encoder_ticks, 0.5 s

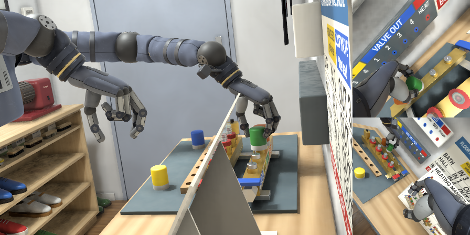R joints 118 66 -118 134 -117 61 -116, 458 -216 214, 1 0 -100, 98 20 1, 46, tips 15 16 124, 24 77 125, 6 77 125, -10 40 66, -21 39 59. L joints 81 19 -90 59 68 -49 27, 724 76 110, 0 0 -100, -94 34 0, 31, tips 15 -23 124, 25 -69 125, 6 -69 125, -10 -43 56, -22 -41 51. Torso joints 754. Base. Camera 688 -990 399, -15 97 -21, 98 12 -14
3392,2800,702,3568,716,2737,730,46,15,16,124,24,77,125,6,77,125,-10,40,66,-21,39,59,2970,2259,1023,2717,2823,1489,2361,31,15,-23,124,25,-69,125,6,-69,125,-10,-43,56,-22,-41,51,754,0,0,2048

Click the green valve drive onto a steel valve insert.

3391,2798,701,3566,716,2736,730,45,14,16,124,24,76,125,6,76,125,-10,40,66,-21,39,59,2952,2250,1023,2698,2816,1505,2354,17,18,-53,114,22,-52,120,6,-56,120,-10,-43,56,-21,-41,51,754,0,0,2048
